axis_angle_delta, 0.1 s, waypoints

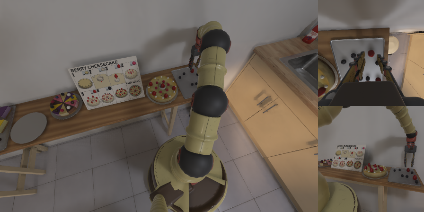R 609 -496 74, 0 0 -100, -21 -98 0, 41. Base. Camera 37 152 865, 43 -24 -87, -49 -87 0

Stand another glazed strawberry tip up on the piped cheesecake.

position: 0.0 0.0 -1.2; rotation: -0.12 0.99 0.04 0.3
base: 0.0 0.0 0.0
